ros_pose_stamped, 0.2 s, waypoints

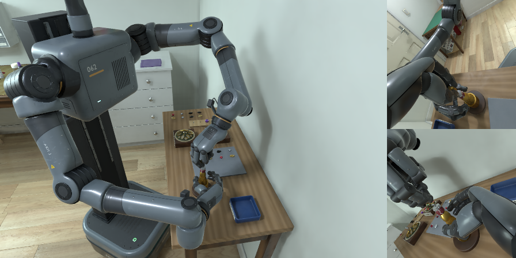R 501 -26 838, -66 70 -25, 73 69 0, 34, tips 17 22 124, 26 71 125, 6 72 124, -13 41 66. L 491 -22 915, 0 0 -100, 37 93 0, 4, tips 17 -35 123, 24 -56 124, 6 -56 124, -13 -42 57. Base. Camera 709 -512 1441, -37 72 -59, 89 45 0
right_pose: {position: {x: 0.5007, y: -0.0261, z: 0.8376}, orientation: {x: -0.314, y: -0.727, z: -0.242, w: 0.561}}
right_gripper: {position: 0.0338}
right_thumb: {thumb_x: 0.0166, thumb_y: 0.0215, thumb_z: 0.1237}
right_index: {index_x: 0.0258, index_y: 0.0715, index_z: 0.1245}
right_middle: {middle_x: 0.0056, middle_y: 0.0722, middle_z: 0.1244}
right_ring: {ring_x: -0.0132, ring_y: 0.0405, ring_z: 0.0656}
left_pose: {position: {x: 0.4912, y: -0.0219, z: 0.9155}, orientation: {x: -0.191, y: -0.982, z: 0.001, w: 0.000}}
left_gripper: {position: 0.0043}
left_thumb: {thumb_x: 0.0170, thumb_y: -0.0351, thumb_z: 0.1228}
left_index: {index_x: 0.0243, index_y: -0.0558, index_z: 0.1241}
left_middle: {middle_x: 0.0056, middle_y: -0.0560, middle_z: 0.1244}
left_ring: {ring_x: -0.0135, ring_y: -0.0420, ring_z: 0.0572}
base: {forward: 0.0000, left: 0.0000, turn_left: 0.000}

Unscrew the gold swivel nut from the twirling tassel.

right_pose: {position: {x: 0.5009, y: -0.0262, z: 0.8376}, orientation: {x: -0.314, y: -0.727, z: -0.242, w: 0.560}}
right_gripper: {position: 0.0332}
right_thumb: {thumb_x: 0.0165, thumb_y: 0.0217, thumb_z: 0.1237}
right_index: {index_x: 0.0260, index_y: 0.0715, index_z: 0.1245}
right_middle: {middle_x: 0.0056, middle_y: 0.0722, middle_z: 0.1241}
right_ring: {ring_x: -0.0133, ring_y: 0.0406, ring_z: 0.0661}
left_pose: {position: {x: 0.4904, y: -0.0214, z: 0.9291}, orientation: {x: -0.273, y: -0.962, z: 0.001, w: 0.000}}
left_gripper: {position: 0.0000}
left_thumb: {thumb_x: 0.0175, thumb_y: -0.0501, thumb_z: 0.1178}
left_index: {index_x: 0.0233, index_y: -0.0481, index_z: 0.1213}
left_middle: {middle_x: 0.0056, middle_y: -0.0468, middle_z: 0.1198}
left_ring: {ring_x: -0.0134, ring_y: -0.0425, ring_z: 0.0567}
